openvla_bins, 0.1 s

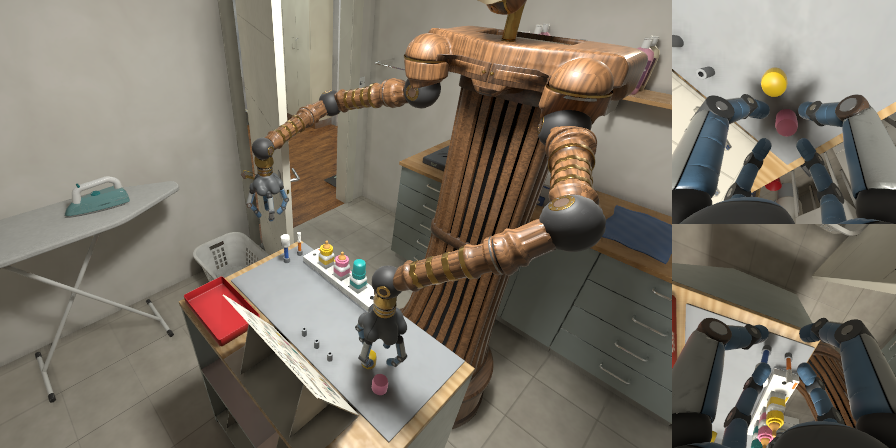R -279 -50 1574, -2 82 57, 95 -17 28, 62, tips 0 -41 179, 41 0 178, 0 41 179, -41 0 179. L 125 375 1105, -2 82 58, 68 -42 61, 59, tips 0 39 179, 40 0 178, 0 -40 179, -40 0 178. Base. Camera 1058, 2 -82 -57

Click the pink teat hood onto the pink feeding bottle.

128 128 128 128 128 128 81 128 128 128 128 128 128 128 128 128 128 128 128 129 140 125 129 124 125 78 128 128 128 128 128 128 128 128 128 128 128 128 128 128 128
